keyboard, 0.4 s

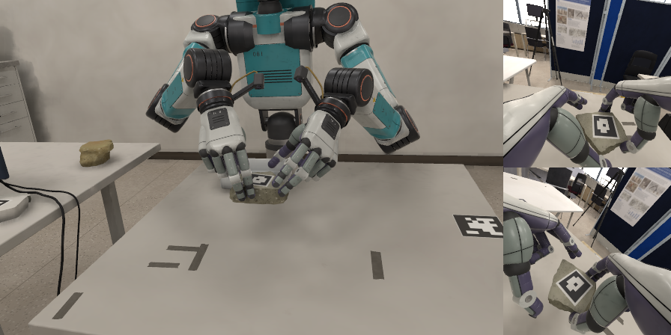R -31 261 635, 18 98 2, 5 1 -100, 61, tips 15 9 123, 23 86 123, 6 84 123, -8 28 65, -17 31 57. L 26 247 636, -73 68 -3, -4 0 100, 93, tips 15 10 122, 24 -104 119, 6 -105 123, -8 -31 78, -19 -32 71. Camera 1066, -3 34 94, 100 7 0

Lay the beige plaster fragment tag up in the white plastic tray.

R> x15 L> d40 r22 s1 l1 x1
